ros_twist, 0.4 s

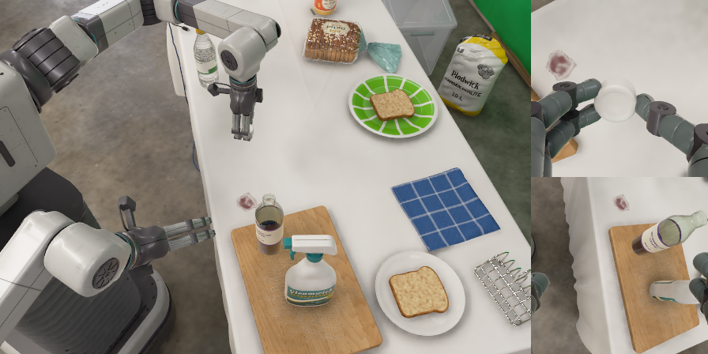R 482 124 291, -4 61 -79, 71 57 41, 120, tips 0 -69 146, 12 68 147, -12 68 147. L 384 496 170, 0 0 -100, -33 95 0, 25, tips 0 20 144, 12 -22 146, -12 -22 146. Camera 843 -110 1046, -32 47 -82, 84 54 -2

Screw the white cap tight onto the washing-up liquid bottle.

right_twist: {linear: {x: -0.003, y: 0.034, z: -0.052}, angular: {x: 0.34, y: 0.17, z: -0.40}}
right_gripper: {position: 0.116}
right_thumb: {thumb_x: 0.000, thumb_y: 0.006, thumb_z: 0.000}
right_index: {index_x: 0.000, index_y: -0.003, index_z: 0.000}
right_middle: {middle_x: 0.000, middle_y: -0.003, middle_z: 0.000}
left_twist: {linear: {x: 0.047, y: -0.051, z: 0.072}, angular: {x: 0.00, y: 0.00, z: 0.12}}
left_gripper: {position: 0.010}
left_thumb: {thumb_x: 0.000, thumb_y: 0.000, thumb_z: 0.000}
left_index: {index_x: 0.000, index_y: 0.000, index_z: 0.000}
left_middle: {middle_x: 0.000, middle_y: 0.000, middle_z: 0.000}
